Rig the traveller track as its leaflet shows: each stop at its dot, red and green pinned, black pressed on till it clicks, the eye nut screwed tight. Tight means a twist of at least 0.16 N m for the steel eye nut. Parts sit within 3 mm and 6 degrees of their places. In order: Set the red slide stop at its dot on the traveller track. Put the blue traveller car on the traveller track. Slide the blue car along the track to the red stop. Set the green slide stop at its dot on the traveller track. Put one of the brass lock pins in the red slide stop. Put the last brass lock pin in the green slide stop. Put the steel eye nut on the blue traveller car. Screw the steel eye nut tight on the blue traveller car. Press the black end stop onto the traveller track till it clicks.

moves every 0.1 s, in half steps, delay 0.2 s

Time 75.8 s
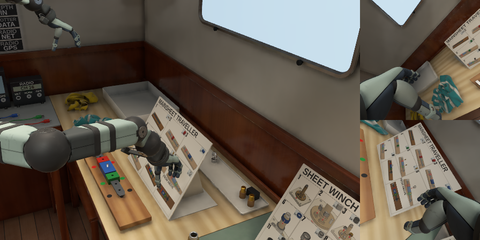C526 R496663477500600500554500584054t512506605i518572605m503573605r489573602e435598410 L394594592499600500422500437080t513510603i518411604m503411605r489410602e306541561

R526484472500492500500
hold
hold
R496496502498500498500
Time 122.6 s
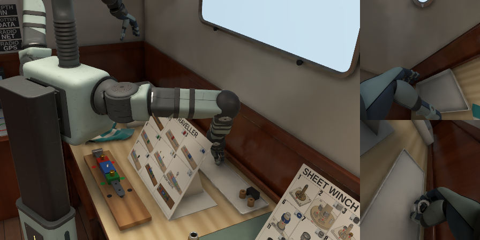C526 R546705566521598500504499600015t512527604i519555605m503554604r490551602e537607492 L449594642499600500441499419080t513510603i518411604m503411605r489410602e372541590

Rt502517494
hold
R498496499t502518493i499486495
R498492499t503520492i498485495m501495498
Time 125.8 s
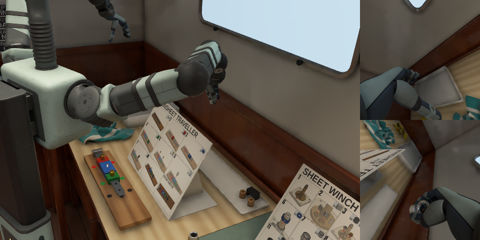C526 R532630552521598504484499599016t512526604i518555606m503553605r490549602e506577463 L437594633499600500436500423080t513510603i518411604m503411605r489410602e356541586

Rt501506498i500494498m500499499 B444541469
Rt501505499i500495499 B445540470
Rt501504499i500496499m500499500 B447539471
Rt501507499i500495499 B449537472
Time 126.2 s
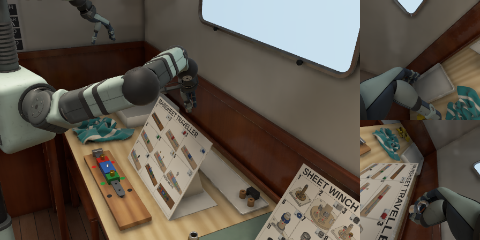C526 R509630534521598502493500600017t512525605i518555606m503553605r490549602e475577447 L422594623499600500429499429080t513510603i518411604m503411605r489410602e337541582

R500500502t501508498i499494498 B454533474
B460529478
Rt501506498i499495498 B467524482
Rt501505499i500496499 B474518486
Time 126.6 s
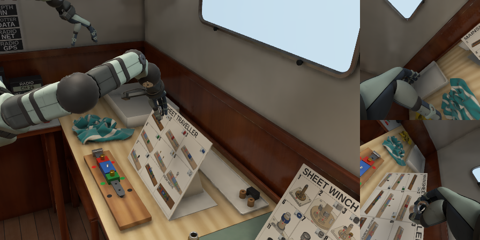C526 R484630518521598500501499600017t513525605i518555606m503553605r490549602e444577434 L405594614499600500424500435080t513510603i518411604m503411605r489410602e318542580

Ri500495499 B483512490
Rt501509498i500493498m500498499 B491506495
Rt501511497i499492498
Rt501510497m500497499r500499500
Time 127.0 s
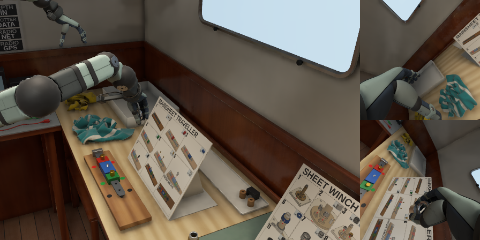C526 R471630510521598499506500600017t513524605i518555605m503553605r490549602e427577429 L395594610500600500421500439080t513510603i518411604m503411605r489410602e308542580

hold
Rt500508498
Rm500498499
hold
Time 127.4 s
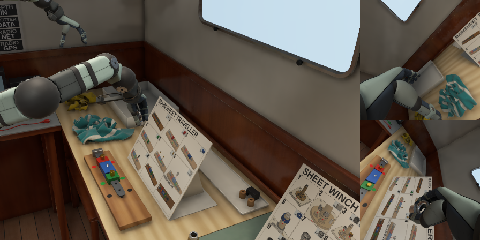C526 R472631510521598499506500600016t513525604i517555606m503553605r490548602e426577428 L397595610499600500421499439080t513510603i518411604m503411605r489410602e307542580

Ri500493498
Ri500494498
Rt501508498
hold
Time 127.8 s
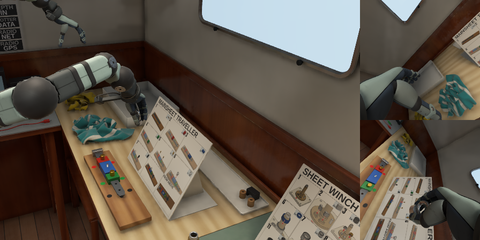C526 R471630510521598499506499600017t512525605i517554605m503553605r490548602e426577428 L395594609499600500421500439080t513510603i518411604m503411605r489410602e307541580

R492502502500496500500t501509498i500493499
R478518512500488500500t501510497i500492498
R460540527500476500500
R443564539500462500500t501509498i499493498
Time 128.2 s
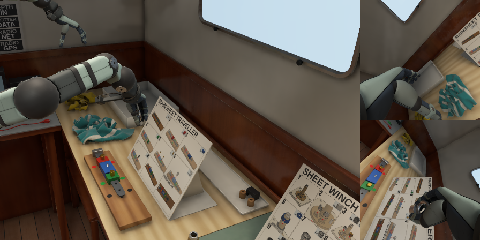C526 R471630510521598499505500600017t512525605i518555605m503553605r490548602e426577428 L396594609499600500421499439080t513510603i518411604m503411605r489410602e307541580

R431578549500452500500t501508498i499494498
R427582557500450500500
R425584561500450500500
R425584561500448500500
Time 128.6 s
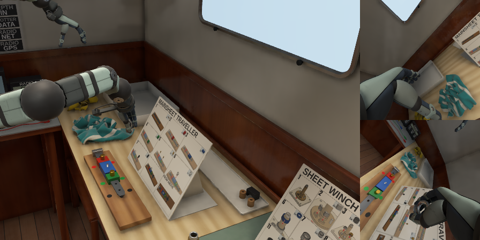C526 R462641516521598504484500599017t512525605i518554606m503553605r490548602e429580432 L396594609499600500421500439080t513510603i518411604m503411605r489410602e307541580

R427584557502450500500t501509498i500493498
R437582547502456500500t501510498e527536570
R449582535500466500500
R460584525500476500500
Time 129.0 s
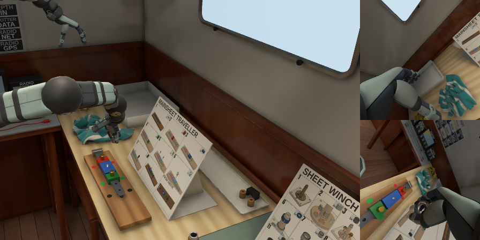C526 R445661531517598511445500584017t512524605i518554605m503553605r490548602e435583446 L396594609499600500421499439080t513510603i518411604m503411605r489410602e307541580

R472582517502484500500t501508498i499494498
R486568508502492500500t501506499i499495499m500499500
R494552504t501505499
R498532502i500496499
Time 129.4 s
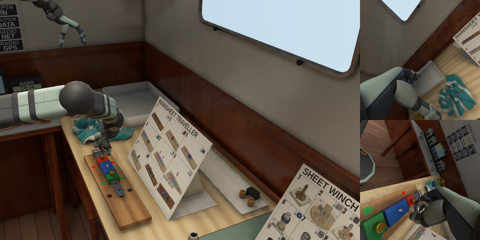C526 R437679537514598515430500571016t512525605i518554605m503553605r490548602e439591458 L396594609499600500421499439080t513510603i518411604m503411605r489410602e307541580

R498514500500500500500t501504499m500499500
Ri500497499
Rt500503499
Rm501500500
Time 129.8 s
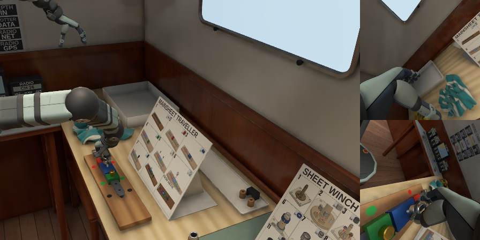C526 R436687538514598515429499570017t513524605i518555606m503553605r490548602e440596462 L396594609499600500421499439080t513510603i518411604m503411605r489410602e307541580

hold
Rt500505499i500496499
Rt501508498i499495499m500498499
R498498498t501509498i499494499
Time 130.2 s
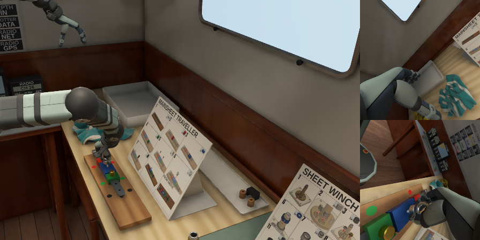C526 R436687538514598515429499570018t512524605i518555605m503553606r490548602e440596462 L396594609499600500421500439080t513510603i518411604m503411605r489410602e307541580

hold
hold
Rt501506499i500495499
R498502502t501505499i500496499m500499500
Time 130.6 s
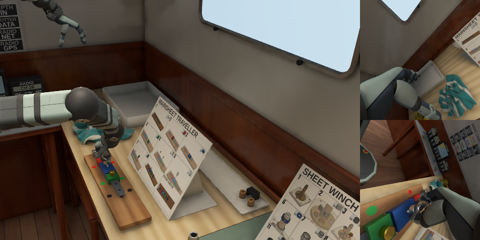C526 R436687538514598515429499570017t513525605i517555606m503553605r490548602e440596461 L396594609499600500421499439080t513510603i518411604m503411605r489410602e307541580

R500506504t501504499
R500508506t500504499
R498508504t500503499i500497499
R498510500
